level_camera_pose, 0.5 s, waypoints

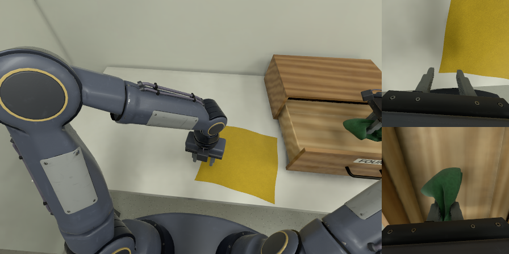R 623 504 385, 8 100 -1, 12 0 99, 16. L 41 547 282, -1 100 1, 97 1 -26, 45. Base. Camera 636, 0 79 61, 100 0 0
R656626346508600499512500599016 L510637320499600501597501474045 B500500500

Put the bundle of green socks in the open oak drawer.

R671644344508600498512501599008 L533644307500600501596500471045
